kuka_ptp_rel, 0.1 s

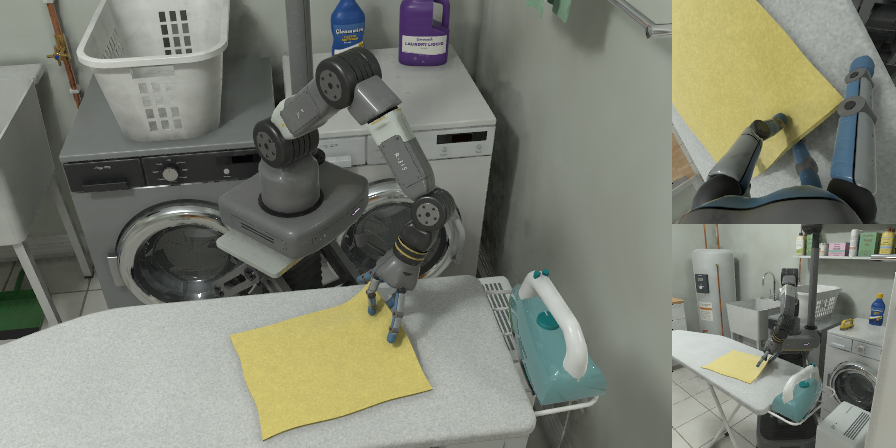R joints 8 37 100 -29 58 -46, 362 -145 916, -24 -39 -89, 48 75 -46, 1, tips 0 -4 125, 85 0 118, 0 11 128, -77 0 122. Torso joints 230. Camera 891 -880 1816, -51 61 -61, 78 63 -3

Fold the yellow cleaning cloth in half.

PTP_REL {A1 -1.40, A2 -0.52, A3 0.70, A4 0.72, A5 0.25, A6 0.89}
GRIP(0.0)
